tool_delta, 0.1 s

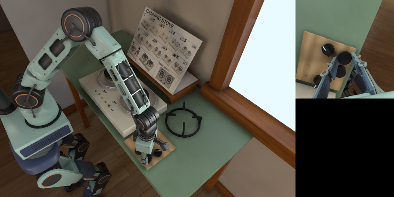R 2 857 421, 1 100 0, -29 0 -96, 43. Base. Camera 895, 1 75 66, 100 -1 0

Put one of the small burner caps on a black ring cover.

R500500489500500500491 B500500500
